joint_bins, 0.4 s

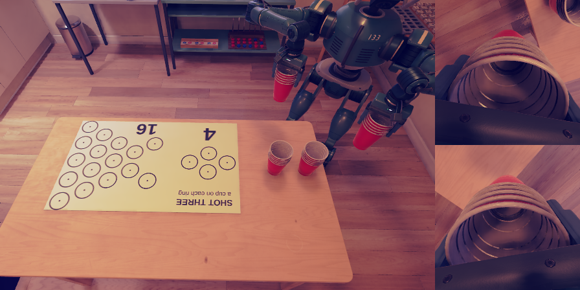R joints 106 39 -85 101 -74 102 -116, 438 -153 298, 0 0 -100, 1 -100 0, 94. L joints 105 46 -85 94 102 -104 51, 473 229 297, 0 0 -100, 1 -100 0, 91. Torso joints 331. Base. Camera 1276 122 975, -47 -35 -81, -61 80 1

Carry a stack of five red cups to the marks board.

128 128 128 128 128 128 128 211 128 128 128 127 128 128 128 205 128 129 110 144
